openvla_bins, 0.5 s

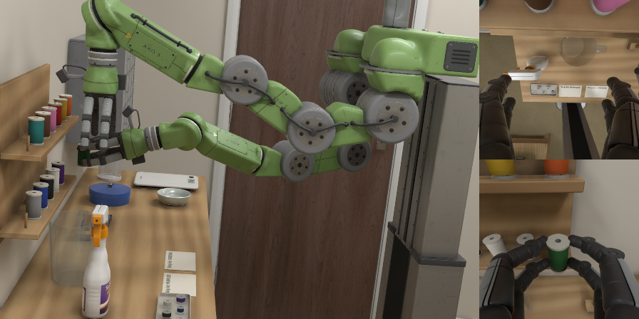R -372 -16 1713, -98 21 -2, -7 -23 97, 24, tips 19 -21 146, 18 19 146, -18 18 146, -18 -21 146. L -292 -46 1465, -9 97 22, -7 -22 97, 126, tips 18 74 147, 18 -74 147, -18 -74 147, -18 74 147. Camera 645, 9 -97 -22

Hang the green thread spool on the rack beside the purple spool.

98 125 126 128 129 127 19 128 128 128 128 128 128 128 128 128 128 128 128 128 128 128 128 128 128 255 128 128 128 128 128 128 128 128 128 128 128 128
